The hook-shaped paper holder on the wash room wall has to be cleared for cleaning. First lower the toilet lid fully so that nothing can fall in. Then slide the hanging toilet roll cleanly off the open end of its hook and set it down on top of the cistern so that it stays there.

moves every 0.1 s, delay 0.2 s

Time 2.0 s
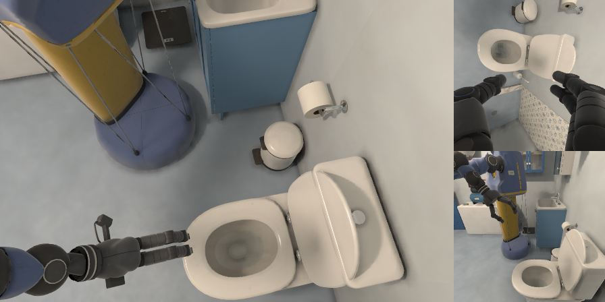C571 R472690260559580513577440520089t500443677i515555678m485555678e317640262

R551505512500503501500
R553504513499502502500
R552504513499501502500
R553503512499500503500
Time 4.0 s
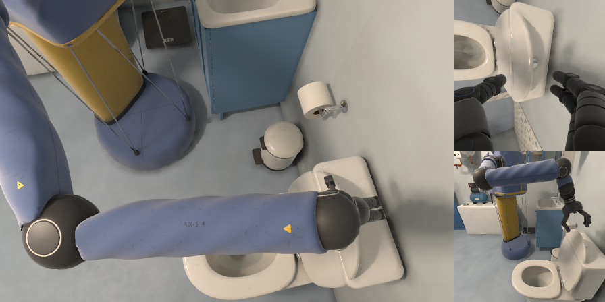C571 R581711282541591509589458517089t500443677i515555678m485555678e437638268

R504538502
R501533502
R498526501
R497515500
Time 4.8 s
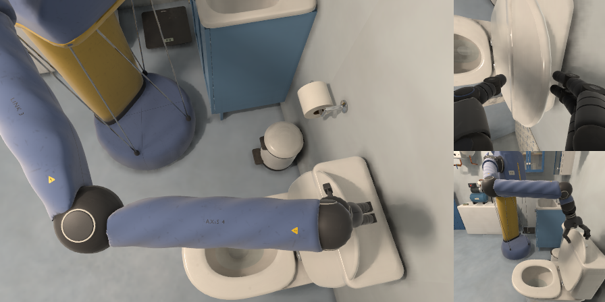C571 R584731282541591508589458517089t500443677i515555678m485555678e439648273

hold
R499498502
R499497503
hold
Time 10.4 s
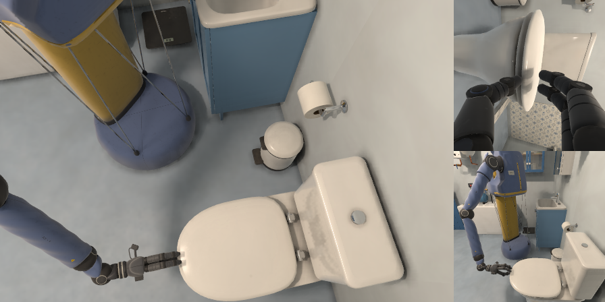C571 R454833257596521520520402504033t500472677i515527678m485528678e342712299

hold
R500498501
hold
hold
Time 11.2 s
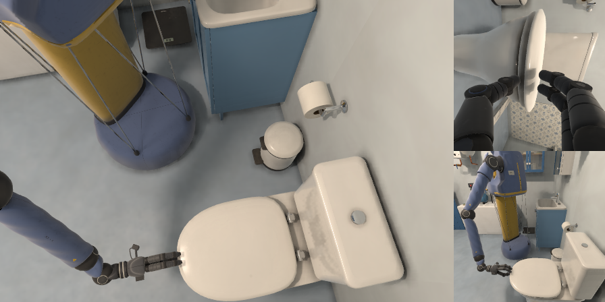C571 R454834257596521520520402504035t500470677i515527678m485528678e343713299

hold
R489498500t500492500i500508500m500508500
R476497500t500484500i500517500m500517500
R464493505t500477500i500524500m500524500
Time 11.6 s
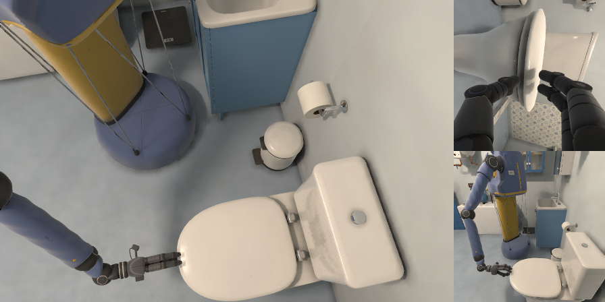C571 R452834257596521520520402504038t500469677i515529678m485529678e342713299

R462488514500500499500t500474500i500527500m500526500
R480480526500500498500t500474500i500527500m500527500
R503472538500500497500t500476500i500525500m500525500e473484495
R515470544501500496500t500480499i500523499m500523499e480484494
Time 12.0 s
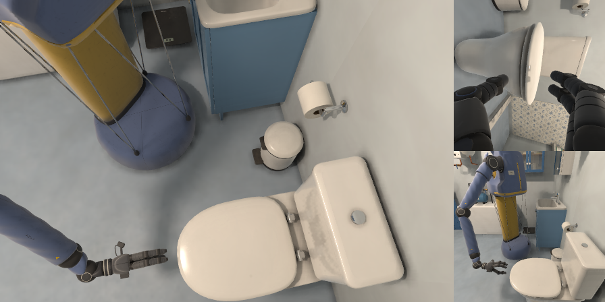C571 R440828265596519519519402504106t500435677i515564679m485564679e327707298

R518470544501500496500t500487499m500515499
R519470544501499496500t500492499
R519470543501499496500t500494500
R519470544501500496500i500501500
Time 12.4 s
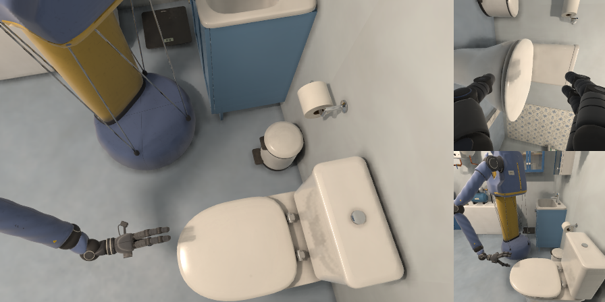C571 R446816282597515519515401503140t500419677i515582678m485582678e318698295

R518471544501500496500t500499500
R519471543500499496500e498496498
R521472543500499496500e500498498
R523472543501500496500e501501500
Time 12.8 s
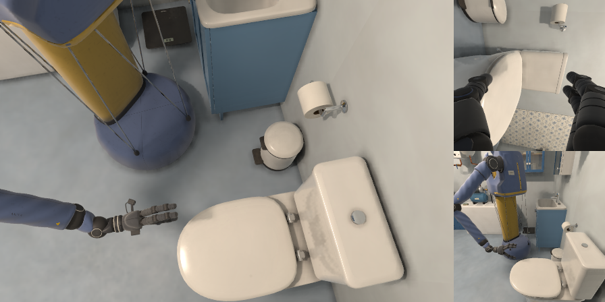C571 R455804301598511519510401502144t500416677i515583678m485582678e314695293

R524474543501500497500e502504502
R527475542501499497500e505506503
R528477543501499497500e507509505
R530478541e510511505
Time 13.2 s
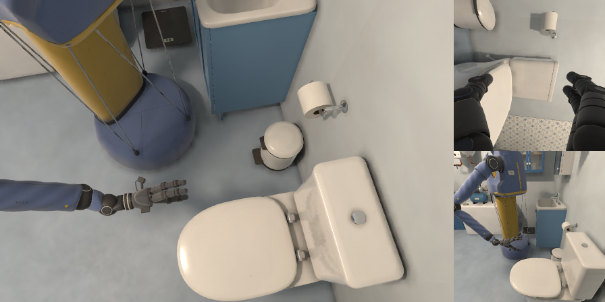C571 R467792322598505519505400501144t500416677i515583678m485582678e315696294

R531480541500500498500e512513506
R533481540500500498500
R535482539500499498500
R537484539500499498500
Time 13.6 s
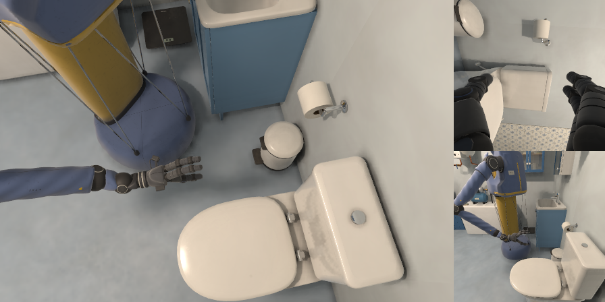C571 R481783339598503519503400501144t500416677i515583678m485582678e320702297

R538487538
R539488537e526521511
R541489535500500499500e529521511
R542490534e530522514
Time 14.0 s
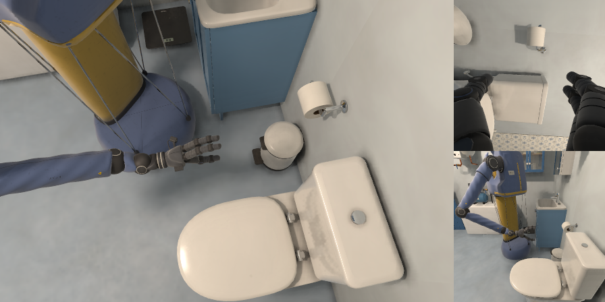C571 R499778355598501519501400500144t500416677i515583678m485582678e330711302

R543491533e531521515
R543493533e533520516
R544495532e535520517
R544495532e536519519
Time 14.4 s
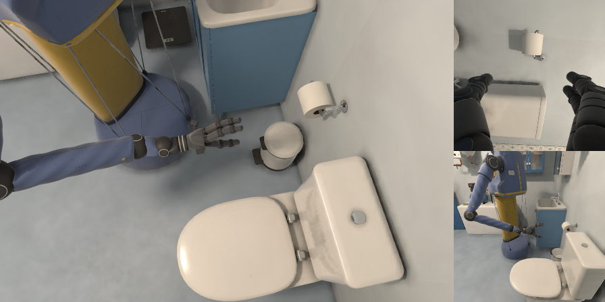C571 R518775370598500519500400500144t500416677i515583678m485582678e344721309

R545495532e537518520
R544495532e538516520
R544495531e538514520
R541494528e536512520
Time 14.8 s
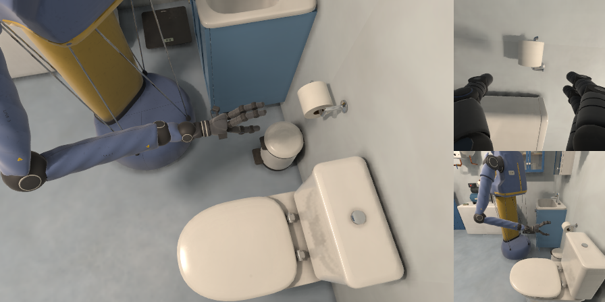C571 R535773382598500519500400500144t500416677i515583678m485582678e361730319

R536495525e532510518
R528496520e526507514
R520497515
R510498507
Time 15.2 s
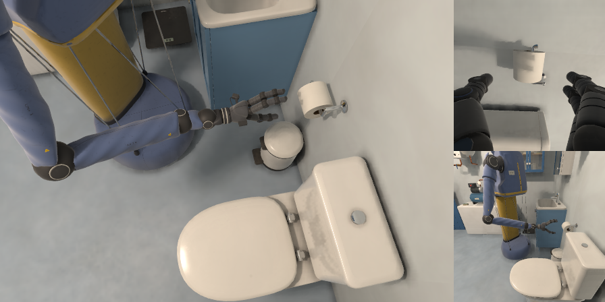C571 R552772393598500519500400500144t500416677i515583678m485582678e376735327

hold
R499499501
hold
hold
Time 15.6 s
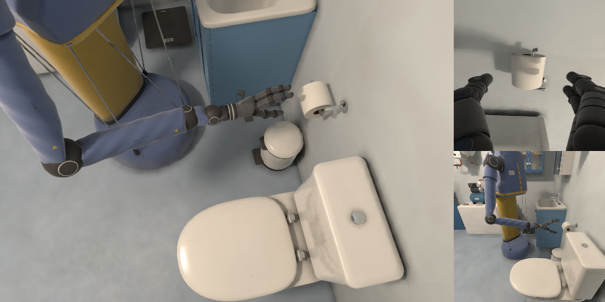C571 R554771394598500519500400500144t500416677i515583678m485582678e378735329

hold
hold
R499500501
hold
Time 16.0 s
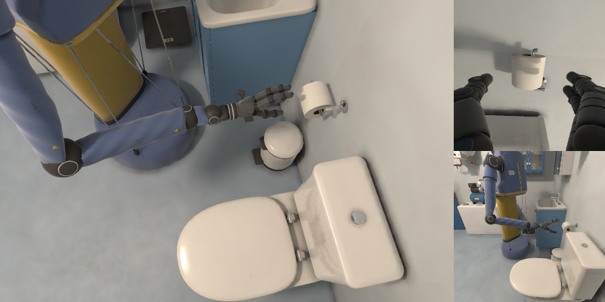C571 R554771394598500519500400500144t500416677i515583678m485582678e378735329

hold
hold
R510500502t500502500i500499500m500499500
R520501504t500507502i500494502m500494502
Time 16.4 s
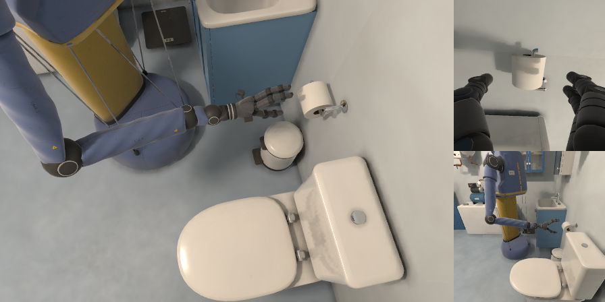C571 R554772394598500519500400500144t500416677i515583678m485582678e378735329

R528501506t500503500i500496500m500496500
R532502507t500505501i500496501m500496501
R533501506500500500500t500512502i500491502m500491502
R531500506t500499500i500499500m500499500
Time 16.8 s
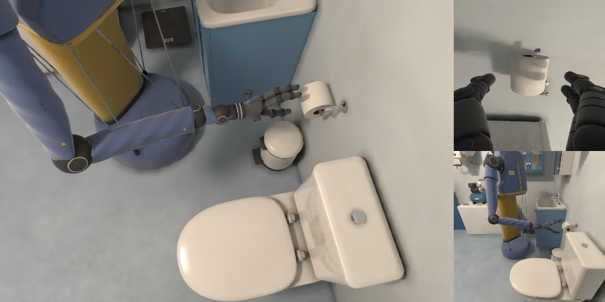C571 R566773396598500519500400500134t500421677i515578679m485578679e388736334

R527499507t500505501i500494501m500494501e527498508
R525498506t500494498i500505498m500505498
R520499505i500504498m500504498
R515499504
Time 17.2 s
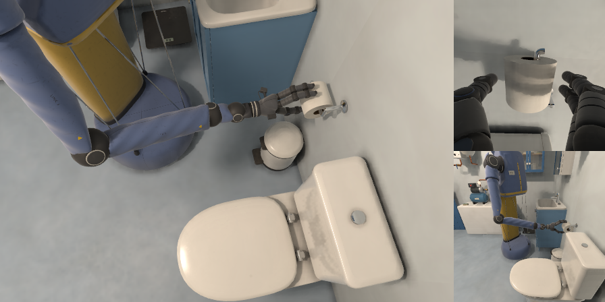C571 R579773399598499519499400500128t500424678i515575679m485575679e400736338

R508499502
hold
hold
hold
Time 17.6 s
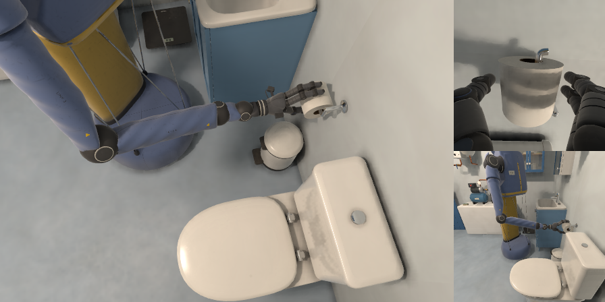C571 R583773399598500519500400500134t500421677i515578678m485577678e403736340

R500499501t500505500i500495501m500495501
Rt500506500i500494501m500494501
Ri500494500m500494500
Ri500496500m500496500
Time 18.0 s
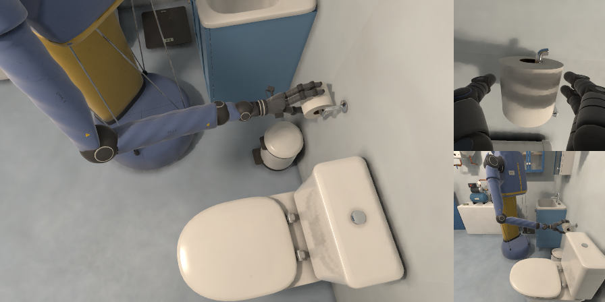C571 R583773399598500519500400500127t500425677i515574678m485574678e403736340

Ri500496500m500496500
Rt500501500i500495500m500495500
Rt500503500
Rt500504500i500495500m500496500
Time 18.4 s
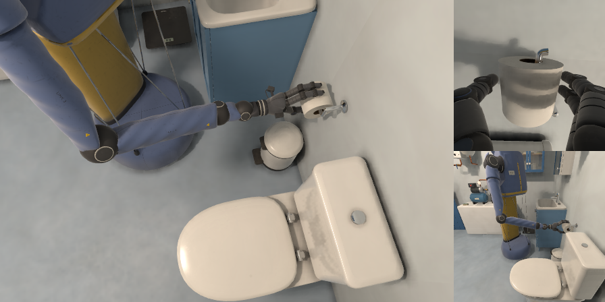C571 R583773399598500519500400500118t500428677i515568678m485568678e403736340

Rt500504500i500495500m500495500
Rt500504500i500495500
Rt500503500i500501500m500501500
Rt500504500i500501500m500501500
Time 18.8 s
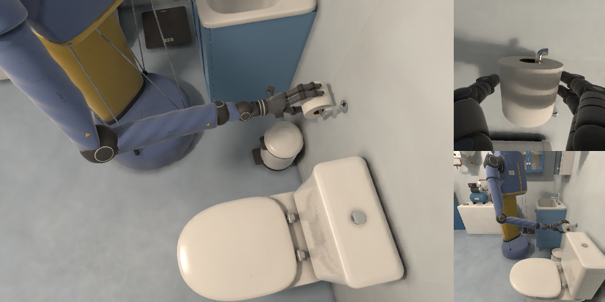C571 R583773399598500519500400500110t500432677i515565678m485565678e403736340

hold
Rt500504500
Rt500501500i500498500m500498500
Rt500503500i500495500m500495500
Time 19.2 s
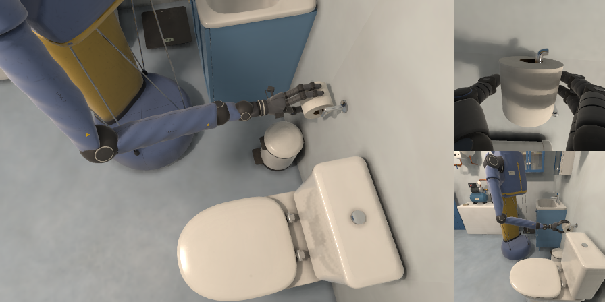C571 R582773399598500519500400500109t500435677i515566678m485566678e403736340

R500498501t500504501i500494501
R500494501t500505501m500495501
R500489502m500495501
R499486504t500506500
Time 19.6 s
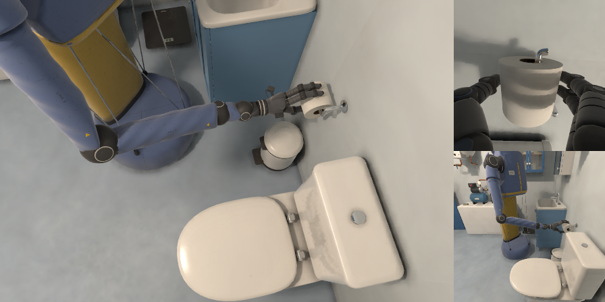C571 R583772399598500519500400500106t500435677i515563678m485563678e403736340

R498487509i500497500m500497500
R496491520501499500500
R494496530i500497500
R493499535
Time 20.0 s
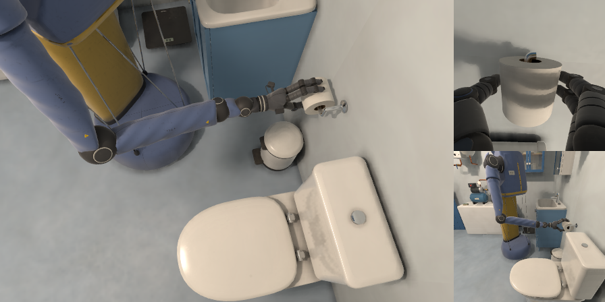C571 R581768405598500520500400499105t500436677i515563678m485563678e402736340

R493499537e502506519
R493499537t500506500i500496500m500496500e502505518
R493498536e501506520
R492498536e500506521
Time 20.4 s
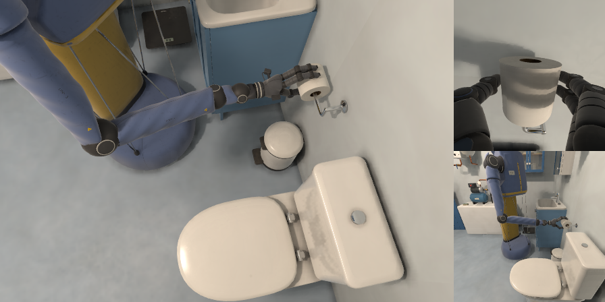C571 R579767419598500520500400499104t500436677i515563678m485562678e402739348

R489496534e497506519
R480485527504500501500e487505510
R471474516508500502500e476505499
R466466503510500502500e468503490
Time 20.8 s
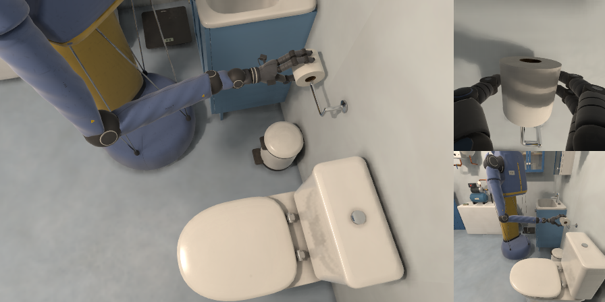C571 R571763434598500520501400495103t500436677i515562678m485562678e400741356

R466462493512500502500e466502485
R473462481514500502500e469499480
R482465472517500502500e475496477
R493471464518500502500e483494475
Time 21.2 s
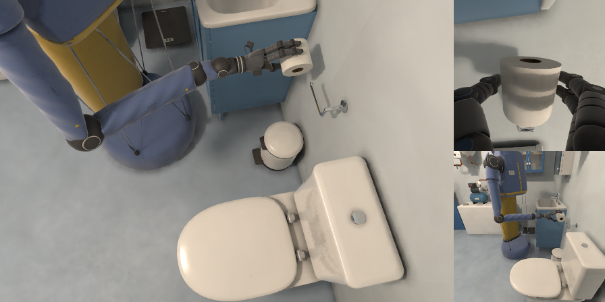C571 R559749430598501520505402479103t500437677i515562678m485562678e385742349

R502477459518500503500e489492475
R509481454518500503500e494491475
R513483453518500502500e498491476
R514483453518500502500e499491477
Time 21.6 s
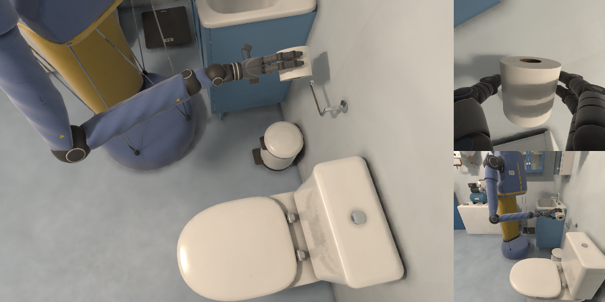C571 R559739412598501520510413452103t500437677i515562678m485562678e380739339

R513483452517500503500e500490477
R513483452517500503500e500490477
R513484452518500503500e501490479
R514483453518500504500e502490480
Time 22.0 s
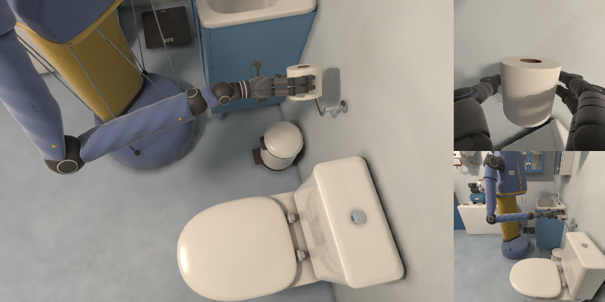C571 R565731387598499520514432428103t500437677i515562678m485562678e379735329

R513483453517500504500e503490480
R513484453517500503500e503490481
R513483452518501503500e505490482
R514484451518501504500e506489483
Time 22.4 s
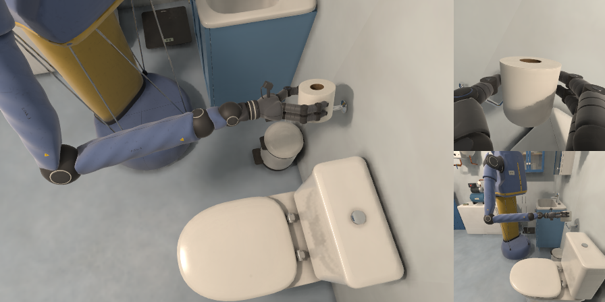C571 R570725369598499520518452414102t500437677i515562678m485562678e381731321

R514485452517500504500
R515488452515500503500
R515494452514500503500
R516498453512500502500
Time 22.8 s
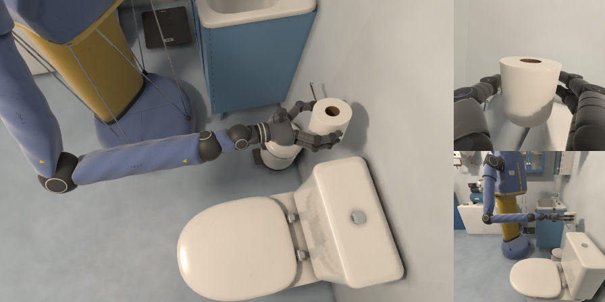C571 R578719344598500520520480404102t500437677i515562678m485562678e384726314

R517502455510501502500e515490488
R517508458508501502500
R517511459506500502500
R516514463504500501500
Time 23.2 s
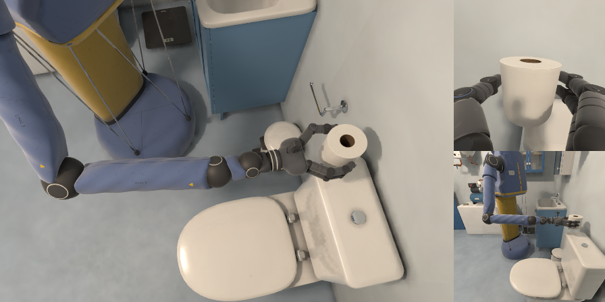C571 R585721327598499520520494402102t500437677i515562678m485562678e390722309

R515513468502501501500
R512511475502501501500t500506500i500496500m500496500
R509507481
R504504490
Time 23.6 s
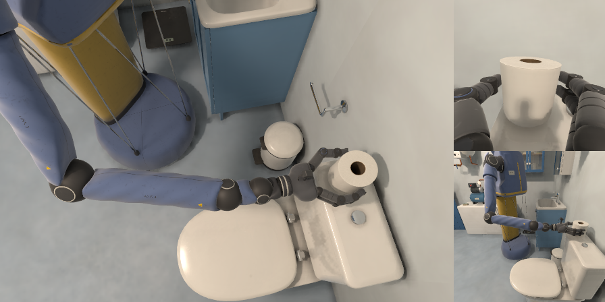C571 R591727312598499520520500402102t500437677i515562678m485562678e397720308

R501500498
hold
hold
hold
